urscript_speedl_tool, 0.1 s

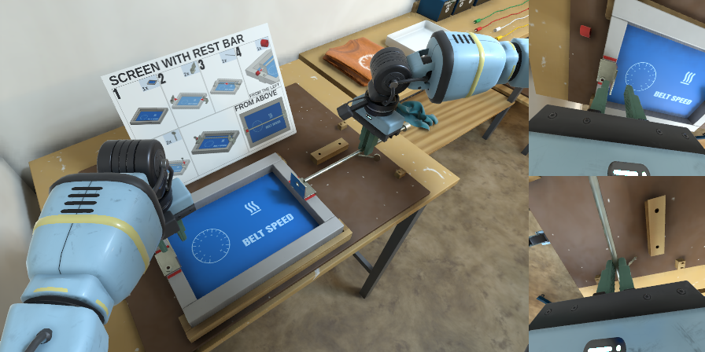R 237 574 565, 0 100 0, -54 0 84, 9. L -180 540 300, 1 100 1, 81 -1 59, 28. Base. Camera 1532, -1 77 64, 100 2 0

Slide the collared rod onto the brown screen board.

speedl(in_tool([0.000, 0.000, 0.000, 0.00, 0.00, 0.00]), a=5) # right
rq_move(255) # right
speedl(in_tool([-0.002, -0.008, 0.003, 0.03, 0.03, 0.07]), a=5) # left
rq_move(190) # left
set_base([0.000, 0.000, 0.00])
